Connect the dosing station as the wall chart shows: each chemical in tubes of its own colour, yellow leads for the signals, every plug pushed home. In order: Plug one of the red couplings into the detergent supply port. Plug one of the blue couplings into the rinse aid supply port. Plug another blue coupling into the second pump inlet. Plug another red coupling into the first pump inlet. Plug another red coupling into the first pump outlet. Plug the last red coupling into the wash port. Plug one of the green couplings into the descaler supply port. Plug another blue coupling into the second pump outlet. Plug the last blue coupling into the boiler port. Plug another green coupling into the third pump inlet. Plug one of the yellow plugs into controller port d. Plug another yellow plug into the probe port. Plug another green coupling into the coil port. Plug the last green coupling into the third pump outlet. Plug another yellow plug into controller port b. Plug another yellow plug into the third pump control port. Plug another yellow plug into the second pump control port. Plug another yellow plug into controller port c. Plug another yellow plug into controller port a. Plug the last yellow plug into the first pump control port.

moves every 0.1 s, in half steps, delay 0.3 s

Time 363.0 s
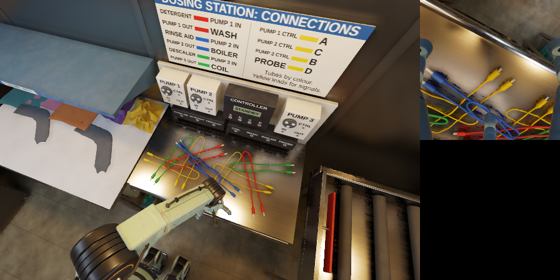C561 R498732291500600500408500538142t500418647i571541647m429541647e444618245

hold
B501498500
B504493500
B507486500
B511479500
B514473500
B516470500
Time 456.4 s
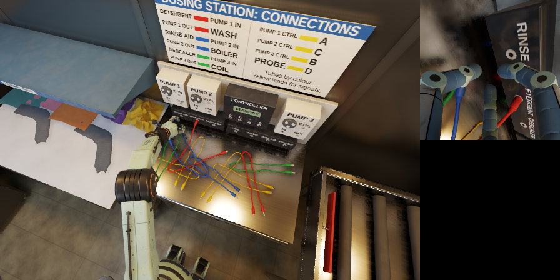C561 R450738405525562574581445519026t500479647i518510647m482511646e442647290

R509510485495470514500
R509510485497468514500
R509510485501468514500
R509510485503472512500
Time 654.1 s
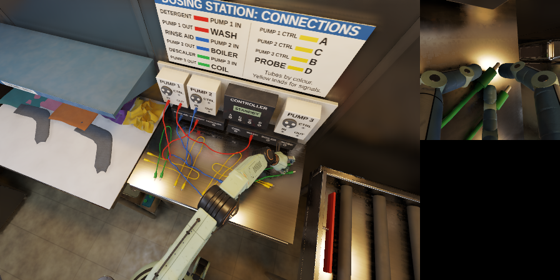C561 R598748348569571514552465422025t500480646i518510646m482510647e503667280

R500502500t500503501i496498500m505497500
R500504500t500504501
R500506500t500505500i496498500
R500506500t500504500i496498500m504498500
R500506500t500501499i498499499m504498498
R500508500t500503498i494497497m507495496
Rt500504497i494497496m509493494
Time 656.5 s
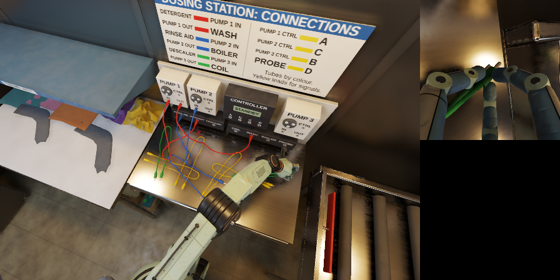C561 R601745336570571511549465420012t500485646i510506645m486508647e504658275

R500502500500500498500
R500504502501500492500t500502499m501498499
R498504504503500484500t500499500m499500500
R496508504504500480500
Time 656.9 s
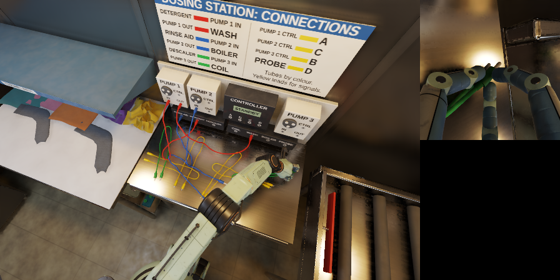C561 R601745336570571511549465420012t500484647i510506645m486508647e504659275

R496512502504500478500
R496512500502500476500m500499500
R496508500502500476500t500501500
R498508500504500480500
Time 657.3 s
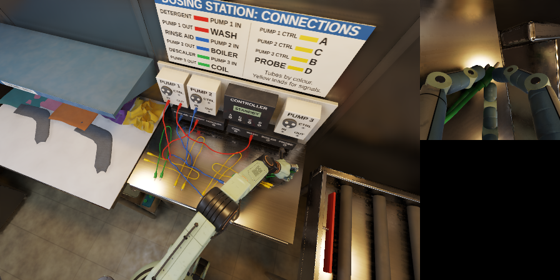C561 R601746337576563512545461419014t500484647i510506645m486509647e503659276

R498506502503500486500
R500504500501500492500i498499499
hold
R500502500i497498499
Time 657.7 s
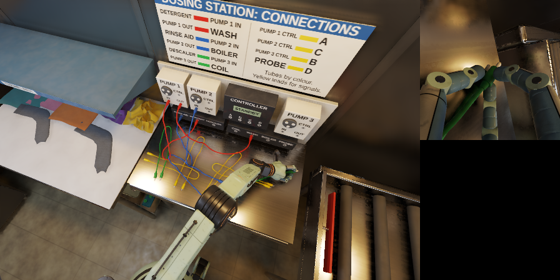C561 R601747336585550513538457419015t500484647i512507645m486508647e502661278

R500502500i497498498
Rt500502500i501500501m502499500
Rt500504498i498499499m504498498
Rt500507497i494496497m508496496
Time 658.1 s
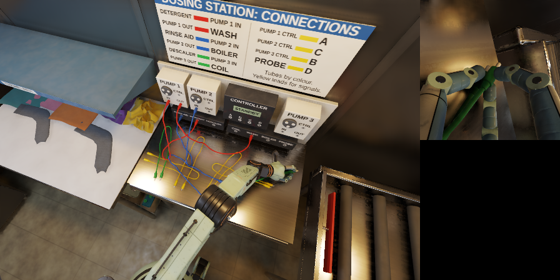C561 R600747337587547514537456418015t500484647i512507645m486508647e502661279

Rt500505498i494497498m506497497
Rt500503499i495497498m505497498
Rm504497498
R500502500t500504498i494496497m505496497
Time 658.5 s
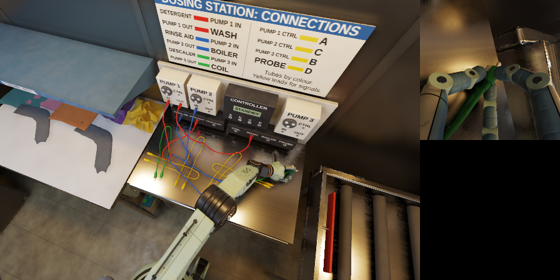C561 R600747337587547514537455418013t500486646i512507646m487507646e502662279

Ri493496497m506496497
Rt500505497i492496496m507496496
hold
hold
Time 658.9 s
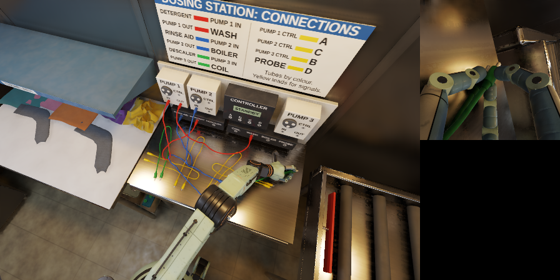C561 R600747337587547514537455418012t500486646i512507646m488507646e502662279

R500492500i493496496m506496497
R498478500502500500500
R496462500504498498500t500504499i494497497m505497498
R492450501t500503499i495498498m504498498
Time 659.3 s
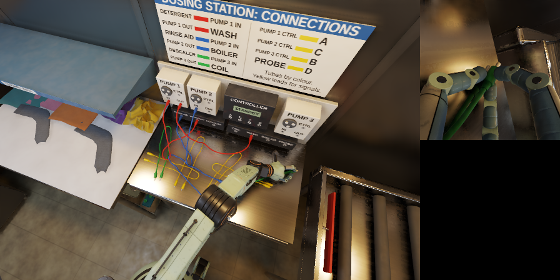C561 R600747337587547514537455418012t500486646i512507646m488507646e502662279

R482436504502498496500
R469422507504494494500
R455422510504488494500i496497498
R444428515504484494500
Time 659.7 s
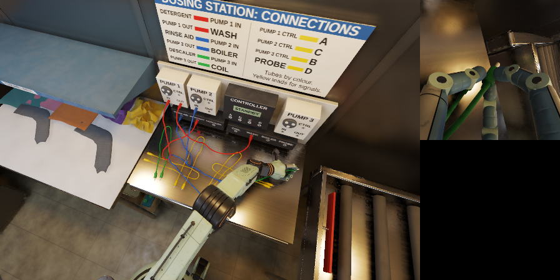C561 R599740337587546515537457418012t500486646i512507645m487507646e500656277

R436434519505480492500
R430442520504478494500t500504498i495497497m506497497
R426450522504478496500m505498498
R424456524504478496500i494497497m506497497
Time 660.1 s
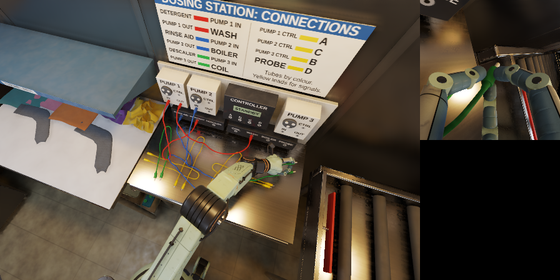C561 R590723339588541524542458420012t500486646i512507645m487507646e492642272

R422466525502476498500t500505498i494496497
R419472529502474498500i493496497m507496497
R417476531504474500500
R415482531504476502500
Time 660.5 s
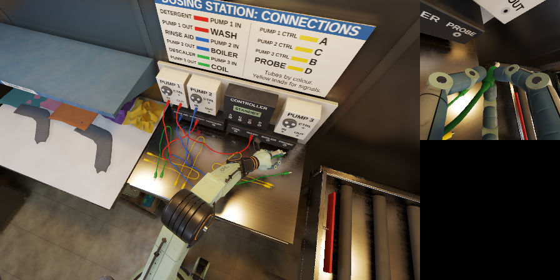C561 R574712345584537540553458426012t500486646i512507645m487507646e483631267

R417490533504474502500
R417496535504472502500
R415500535502472502500
R415504533502474502500
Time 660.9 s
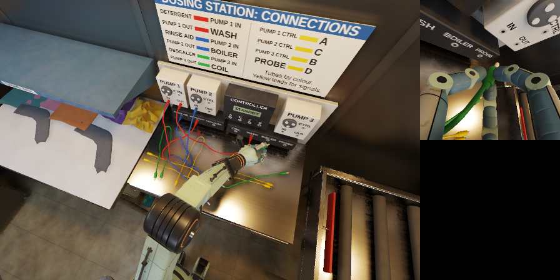C561 R555706352575535556566460437012t500486646i511506645m487507646e475624263

R417508535502474504500
R418514539501472506500
R420522541499472506500
R422528544499472506500
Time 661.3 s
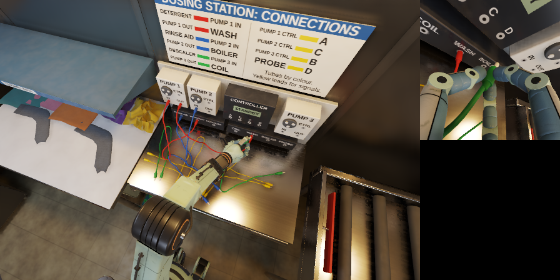C561 R536706360562535571578462451011t500486646i511506645m488507646e471621261

R428534546499472508500
R434542547499472508500
R436552547497470508500
R444558545497472508500
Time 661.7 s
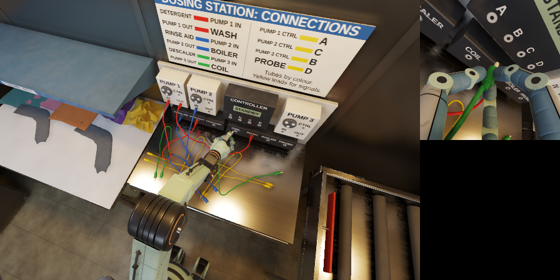C561 R517710369545537581588465467011t500486646i511506645m487507646e468622264

R454564546495476508500
R464564545495482508500
R476556540497488506500
R487546535500494502500
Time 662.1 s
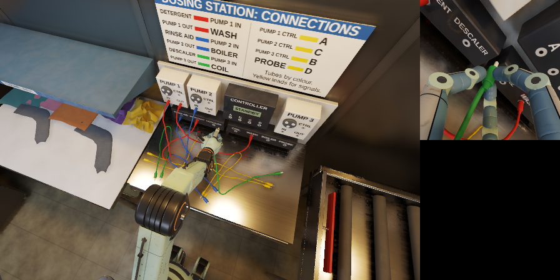C561 R503721379525540588595470487011t500486646i511506645m487507646e469629272

R496534528t500504498i495498497m505496496
R498522520500498500500t500503499i496499498m504496497
R501512508
hold
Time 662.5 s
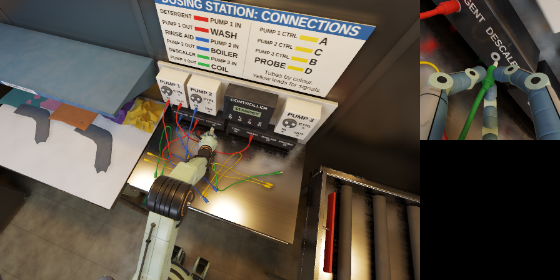C561 R497734388515543589596473496011t500486646i511506645m487507646e471639281

R500500500
hold
hold
hold
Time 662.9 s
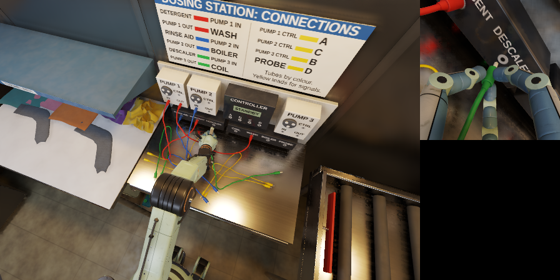C561 R497737391514543589596473497012t500486646i511507645m487507646e471642283

hold
hold
hold
hold
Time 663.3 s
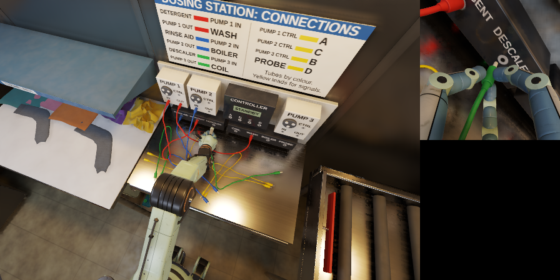C561 R497737391514543589596473497012t500486646i511507645m487507646e471642283

hold
hold
hold
R502500502503506506500
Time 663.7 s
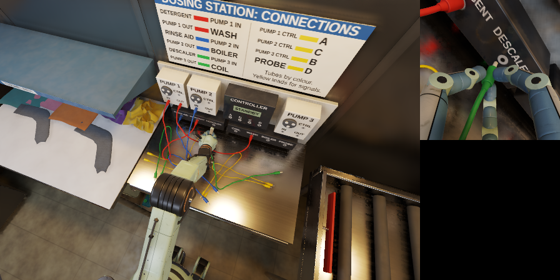C561 R497737391514543589596473497012t500486647i511507645m487507646e471642283

R502500504507510511500
R501500506507510513500
R501498506509512513500
R501498506509512513500
R501500506507510513500
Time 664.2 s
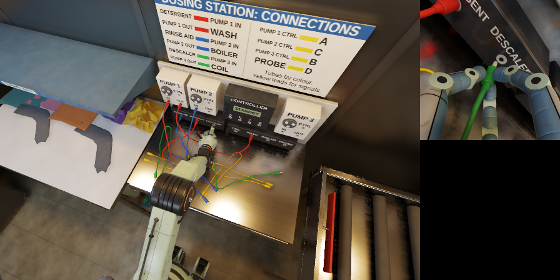C561 R497737392516541590597477493012t500486647i511507645m487507646e471643284

R502500504505506508500
hold
hold
hold
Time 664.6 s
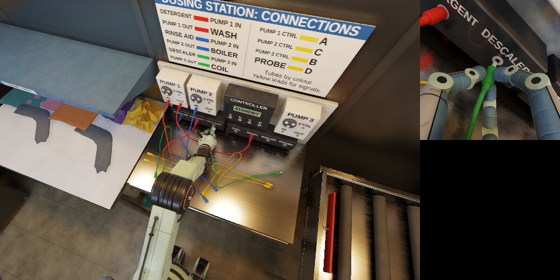C561 R498736393519538591598488484012t500486647i511507645m487507646e470644285

hold
hold
hold
hold
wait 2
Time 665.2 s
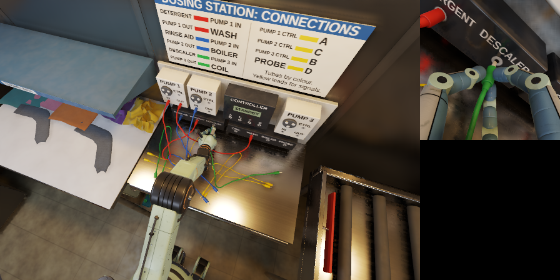C561 R498736393520537591598489483012t500486647i511507645m487507646e470644285

hold
hold
hold
Rt500504498i497498499m504496498
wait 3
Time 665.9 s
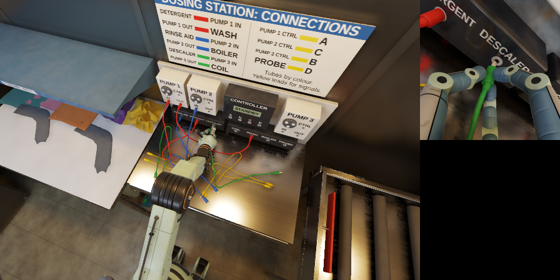C561 R498736393520537591598489483012t500486647i511507645m487507646e470644285

hold
hold
hold
hold
hold
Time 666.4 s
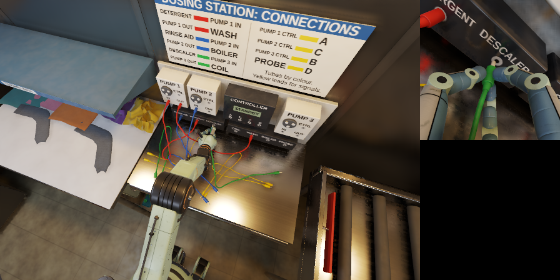C561 R498736393520537591598489483012t500486646i511506645m487507646e470644285

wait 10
R500500504500506500500
R499500506500512500500
R499500506500510500500
R502500504
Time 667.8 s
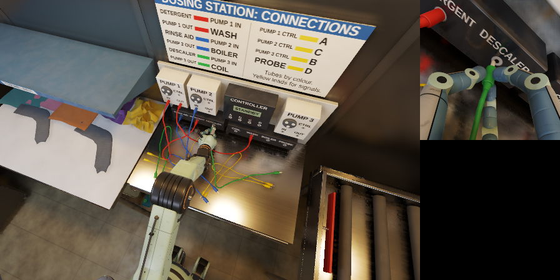C561 R498736393520537591598489483012t500486646i511506645m486507646e470644285

R503500506
R503500510
R503498512m506495496
R503500514t499504498i497497498m507495496
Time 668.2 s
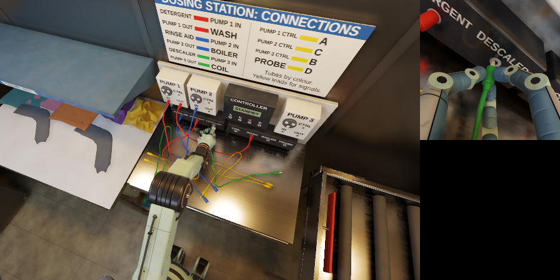C561 R498736394525537589597489477012t500486646i511506645m486507646e469645286

R503500508t499503499i498498499m506497497
Ri497498498
Ri498499499m505499498
Ri498499499m505499498
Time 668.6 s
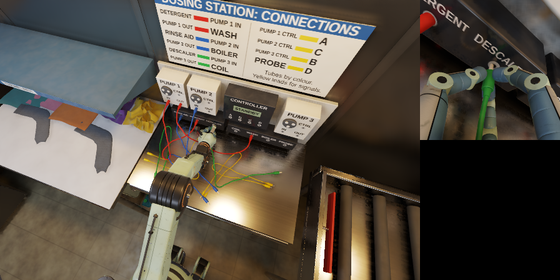C561 R499736396525537589597489477010t500487646i510506645m486505646e469646286

hold
R500500498t500502499
hold
R500500496
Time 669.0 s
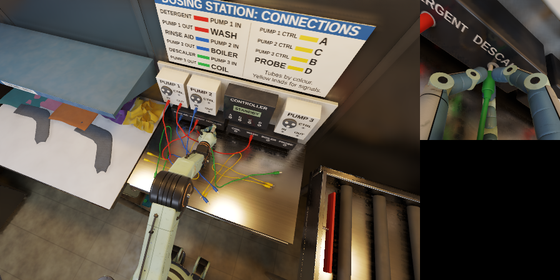C561 R499736397525537589597489477009t500488646i510505645m488506645e469646287

R500502496
hold
hold
hold
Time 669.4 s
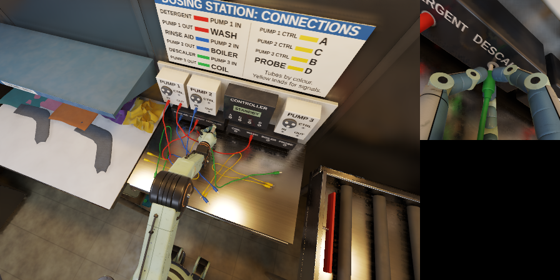C561 R499736396525537590597489477009t500488645i510505645m488506645e469646286

hold
hold
hold
hold
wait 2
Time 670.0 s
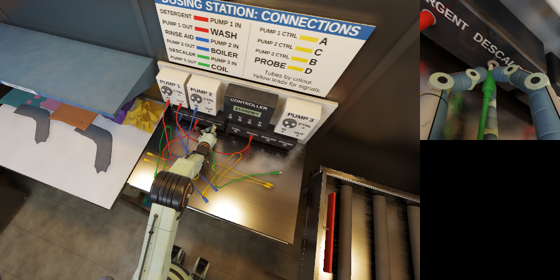C561 R499736396525537590597489477009t500488646i511505645m488506646e469646286

hold
hold
hold
hold
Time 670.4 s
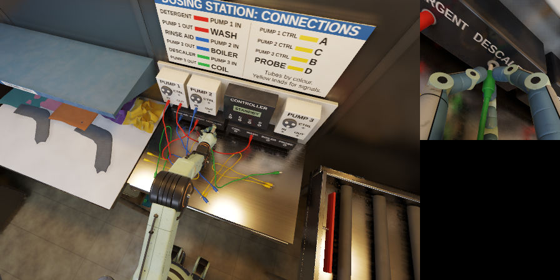C561 R499736396525537590597489477010t500487646i511506645m488507646e469646286

hold
hold
hold
hold
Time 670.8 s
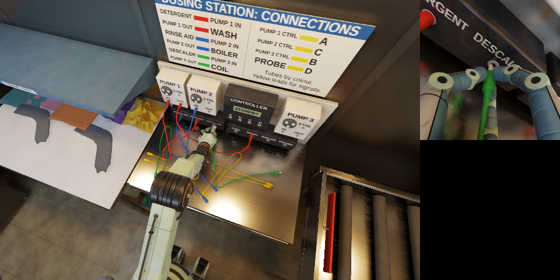C561 R499736396525537590597489477011t500487646i511506645m487507646e469646286

hold
hold
hold
hold
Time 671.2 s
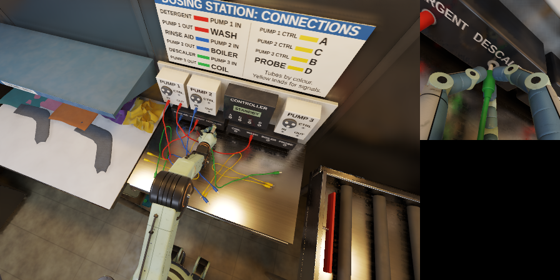C561 R499736396525537590597489477011t500487646i511506645m487507646e469646286

hold
hold
hold
hold
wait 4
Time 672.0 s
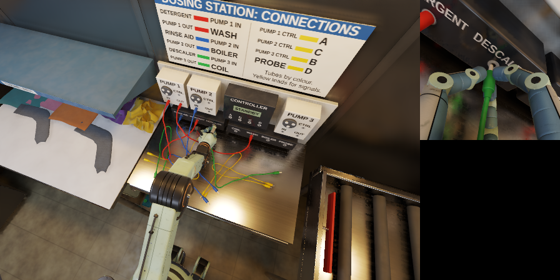C561 R499736396525537590597489477011t500487646i511506645m487508646e469646286

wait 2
R498500500504506498500
R498500500506514497500
R496502500506516497500
R498502500506514499500
R500500500504510498500
hold
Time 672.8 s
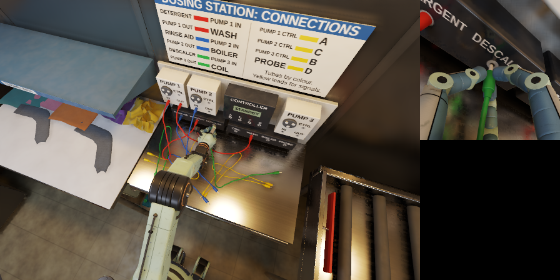C561 R499736396530534589595489472011t500487646i511506645m487508646e468647287

hold
hold
hold
hold
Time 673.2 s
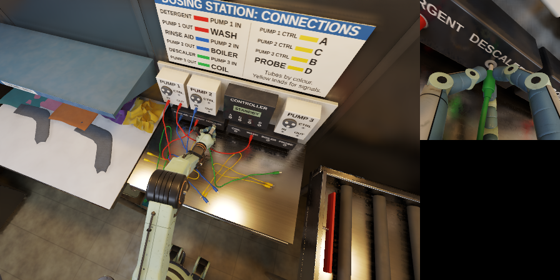C561 R499736396536531588593489465011t500487646i511506645m487508646e466648289

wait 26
R498502500
hold
R498502500
hold
R500500502
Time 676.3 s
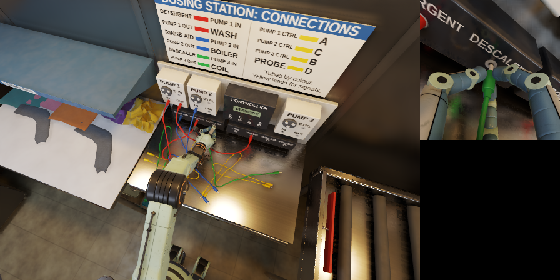C561 R499737396537531588593489465011t500487646i511506645m487508646e466648289

R502500504
R502500504
hold
R500500502
hold
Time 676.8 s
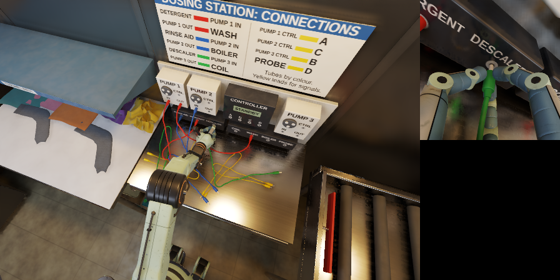C561 R499737396537531588593489465011t500487646i511506645m487508646e466648289

hold
hold
hold
hold
hold
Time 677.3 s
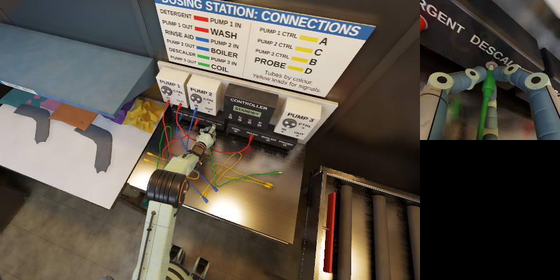C561 R499737397537531588593489465011t500487646i511506645m487508646e466648289

R502500504
R501500508
R501500508
R501500508
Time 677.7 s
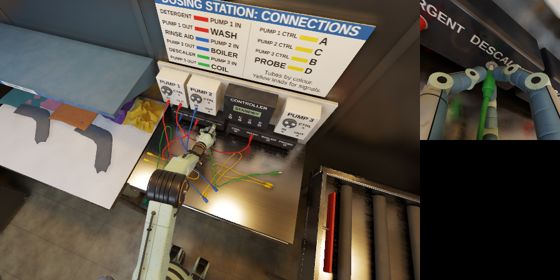C561 R499737397537531588593489465011t500487646i511506645m487508646e466648289

R503500508t500505498i495498498m507496497
Ri494497498m508495497
Ri494497497m508495496
Rt500505498
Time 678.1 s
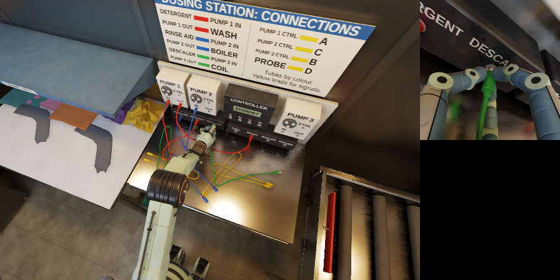C561 R499736398537531588593489465011t500487646i511506645m487507646e466649289

Rm509495496
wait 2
Rt500502499i497498499m506497497
Rt500497500i502501501m500500499
Rt500494501i506503502m497502500
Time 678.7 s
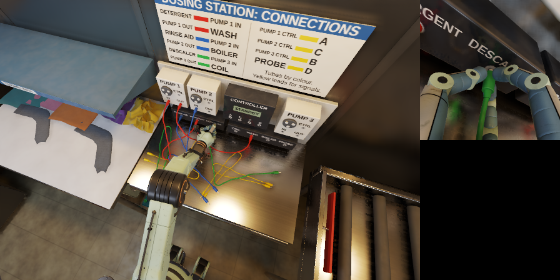C561 R499737398537531588593489465011t500487646i511506645m487507647e466649290

Rt500494500i506504501m496502500
Rm497502500
Rt500499500
hold
hold
